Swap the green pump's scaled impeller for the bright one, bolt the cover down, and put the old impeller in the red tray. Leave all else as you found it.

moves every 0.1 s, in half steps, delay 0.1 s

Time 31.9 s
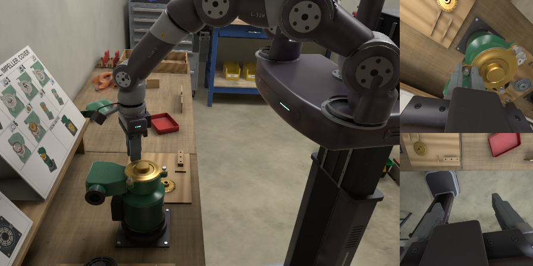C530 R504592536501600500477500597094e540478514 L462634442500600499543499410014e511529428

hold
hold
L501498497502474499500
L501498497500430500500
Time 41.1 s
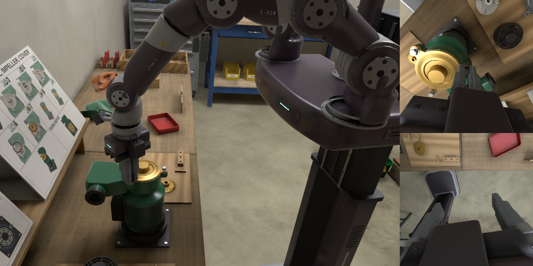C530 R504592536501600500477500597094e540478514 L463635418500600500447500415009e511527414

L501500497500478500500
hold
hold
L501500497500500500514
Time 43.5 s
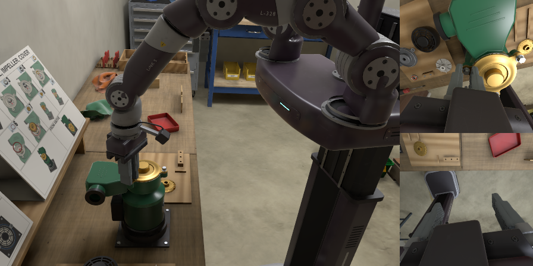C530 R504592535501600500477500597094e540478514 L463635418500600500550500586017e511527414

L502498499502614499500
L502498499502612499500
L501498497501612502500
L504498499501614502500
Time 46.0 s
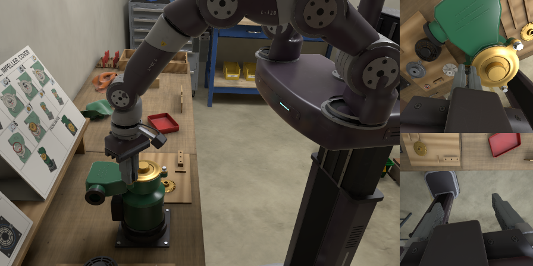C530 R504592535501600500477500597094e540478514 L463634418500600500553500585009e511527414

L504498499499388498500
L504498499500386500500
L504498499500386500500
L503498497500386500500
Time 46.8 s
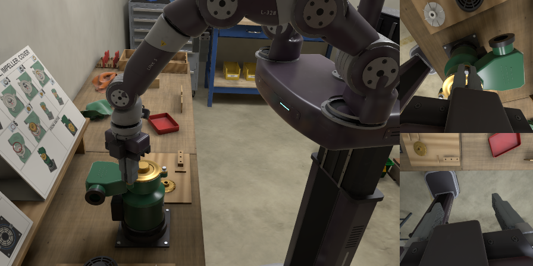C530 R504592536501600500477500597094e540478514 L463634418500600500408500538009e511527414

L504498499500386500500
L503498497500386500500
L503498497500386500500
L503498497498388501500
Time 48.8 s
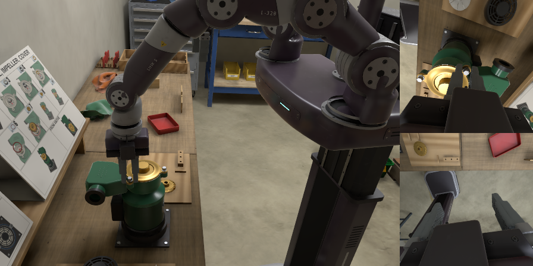C530 R504592535501600500477500597094e540478514 L463634418500600500400500502017e511527414

L503498497500614500500
L502498499502614499500
L502498499502612499500
L504498499500614500500
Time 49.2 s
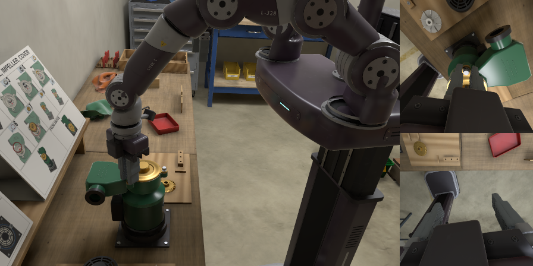C530 R504592536501600500477500597094e540478514 L463634418500600500438500578017e511527414

L504498499501612502500
L502498499502612499500
L501498497500614500500
L501498497500614500500
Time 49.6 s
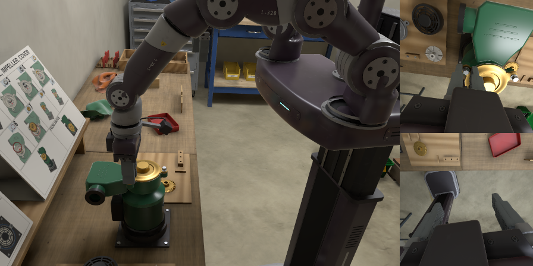C530 R504592535501600500477500597094e540478514 L463634418500600500519500598017e511527414

L504498499500614500500
L504498499500614500500
L502498499500614500500
L502498499502614499500
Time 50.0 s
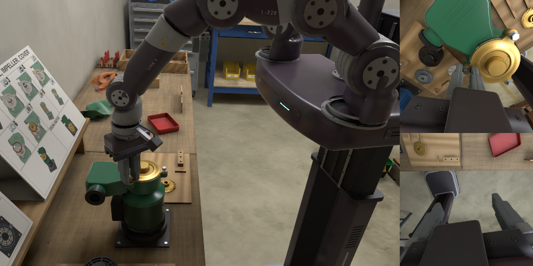C530 R504592535501600500477500597094e540478514 L463634418500600499588500548017e511527414

L504500499502612499500
L503500497501612502500
L501498497501614502500
L502496499500614500500
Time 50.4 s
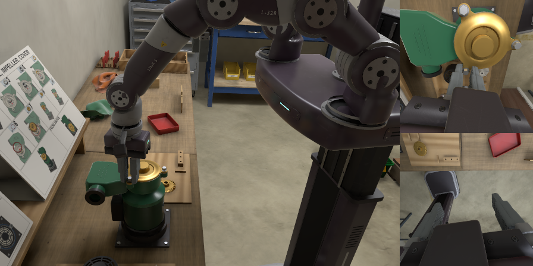C530 R504592535501600500477500597094e540478514 L463634417500600500593500463017e511527414

L502498499500612500500
L502500499500588500500
L503498497500540500500
L503498497501510502483
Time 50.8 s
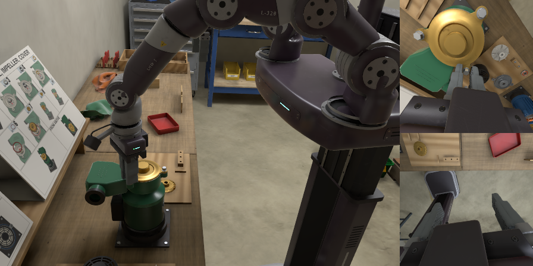C530 R504592536501600500477500597094e540478514 L463635418500600499556499417017e511527414

hold
hold
hold
L504498499500472500500
L504498499500426500500
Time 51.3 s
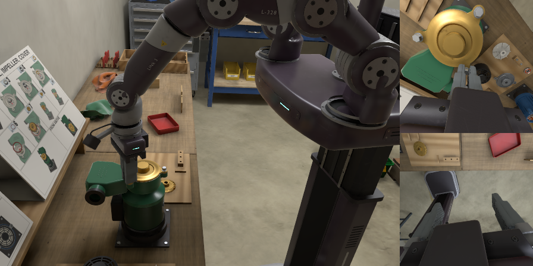C530 R504592536501600500477500597094e540478514 L463634418499600500554500416009e511527414

L504498499500398500500
L504498499500388500500
L504498499500386500500
L504498499500386500500
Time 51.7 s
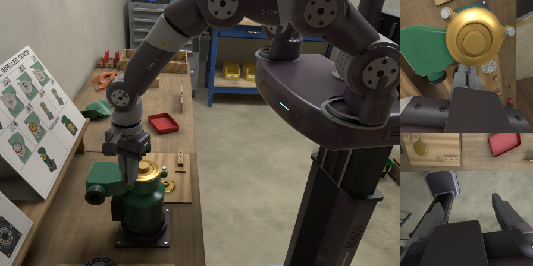C530 R504592535501600500477500597094e540478514 L463634418499600500595501470009e511527414

L504498499500388500500
L504498499500386500500
L504498499500386500500
L504498499500386500500
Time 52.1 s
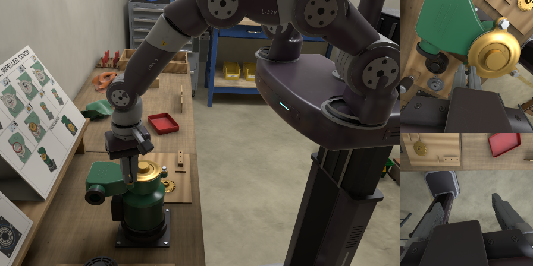C530 R504592535501600500477500597094e540478514 L463634418499600500577501563009e511527414

L503498497500388500500
L503498497500386500500
L501498497500386500500
L501498497500386500500
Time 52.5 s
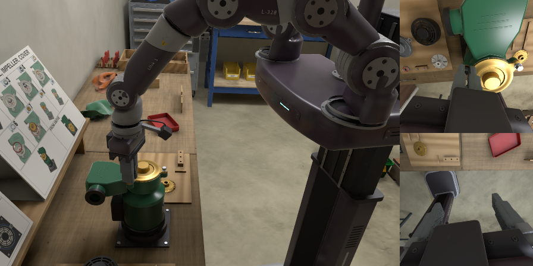C530 R504592536501600500477500597094e540478514 L463634418500600500513500599009e511527414

L501498497500386500500
L503498497500388500500
L503498497500386500500
L503498497500386500500
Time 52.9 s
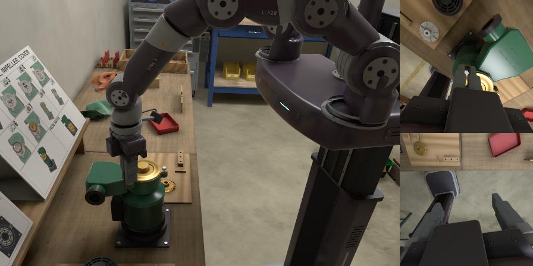C530 R504592536501600500477500597094e540478514 L463634418500600500432500574009e511527414

L503498497498386501500
L503498497498386501500
L503498497500386500500
L503498497500386500500
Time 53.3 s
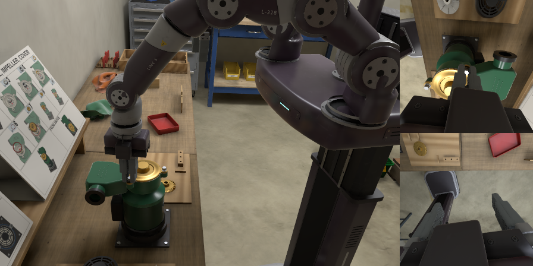C530 R504592536501600500477500597094e540478514 L463634418500600500401500484009e511527413

L503498497498388501500
L503498497498386501500
L503498497500412500500
L503498497500460500500
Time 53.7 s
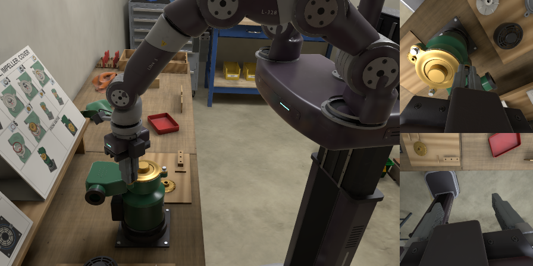C530 R504592536501600500477500597094e540478514 L463634418500600500440500420009e511527414

hold
hold
L503498497500500500514
L503498497500500500508
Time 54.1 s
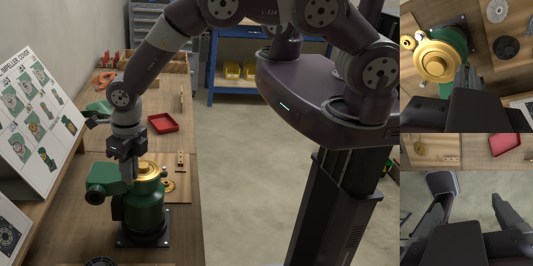C530 R504592536501600500477500597094e540478514 L463634418500600500455500411009e511527413

hold
hold
L502498499500508500500
L502498499500548500500
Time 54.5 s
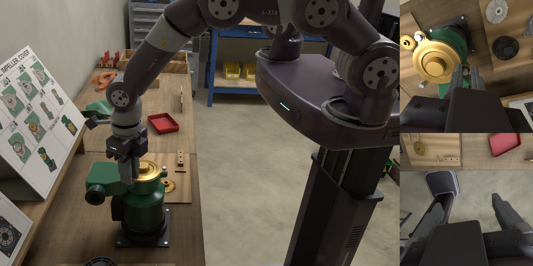C530 R504591535501600500477500597094e539478514 L463634417500600500454500411017e511527413

L502498499500592500500
L502498499500610500500
L504498499500612500500
L504498499500614500500
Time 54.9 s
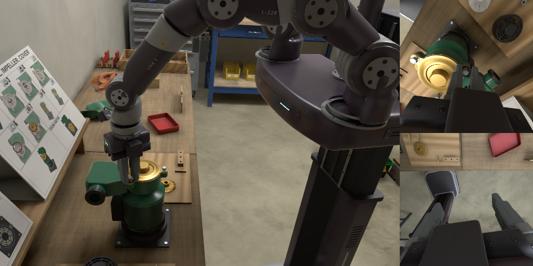C530 R504592535501600500477500597094e540478514 L463634417500600500408500460017e511527414

L502498499502612499500
L502498499502614499500
L501500497502614499500
L504500499500614500500
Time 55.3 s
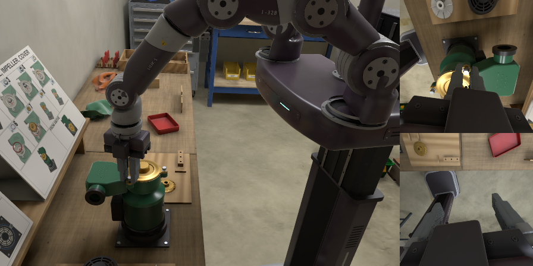C530 R504592536501600500477500597094e540478514 L463634418500600500410500544017e511527414

L504498499500614500500
L502498499502614499500
L501498497502612499500
L503498497501612502500
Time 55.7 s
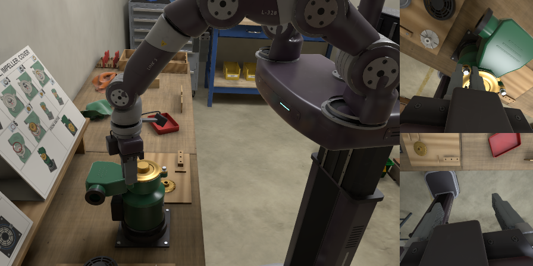C530 R504592536501600500477500597094e540478514 L463634418500600500477500597017e511527413

Re500500500 L504498499501612502500e494494502
L502498499500612500500
L502498499500614500500
L502498499500614500500
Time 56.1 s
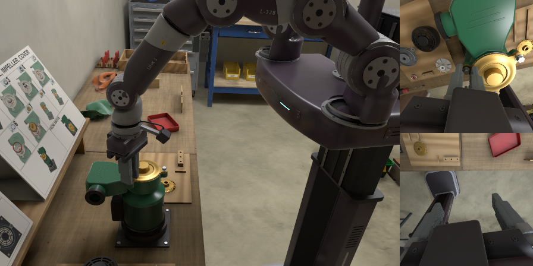C530 R504591535501600500477500597094e540478514 L463634418500600500559500581017e510526414

L504498499500614500500
L502498499500614500500
L501498497500612500500
L501498497502614499500
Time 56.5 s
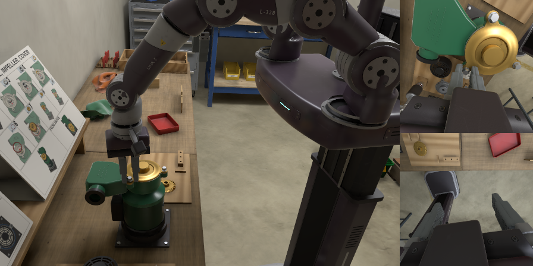C530 R504592535501600500477500597094e540478514 L463634418500600500600500507017e510526414

L502498499502614499500
L504498499501612502500
L504498499501606502500
L502498499500566500500
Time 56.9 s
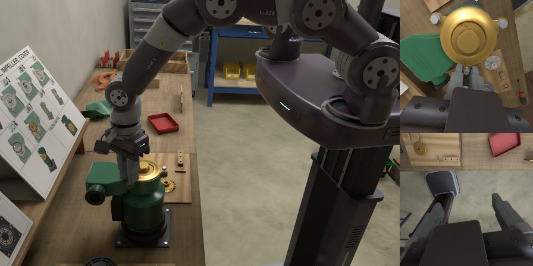C530 R504592535501600500477500597094e540478514 L463634418500600500570500428017e511526414

L502498499500522500483
hold
hold
hold
